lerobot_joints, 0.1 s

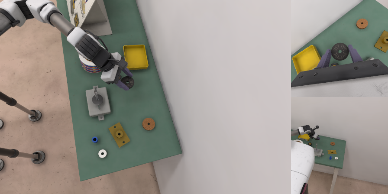R joints -56 84 79 117 112 70 -35, 796 -74 106, 56 -29 -78, -45 -89 1, 55. Torso joints 553. Camera 683 -390 805, 22 31 -92, 96 -25 15
{"j1.pos": -56.2, "j2.pos": 84.0, "j3.pos": 79.0, "j4.pos": 117.5, "j5.pos": 111.9, "j6.pos": 69.9, "j7.pos": -35.4, "grip.pos": 50, "t1.pos": 552.7}

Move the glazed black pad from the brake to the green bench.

{"j1.pos": -54.3, "j2.pos": 81.4, "j3.pos": 84.0, "j4.pos": 115.3, "j5.pos": 121.6, "j6.pos": 69.8, "j7.pos": -44.0, "grip.pos": 39, "t1.pos": 552.8}
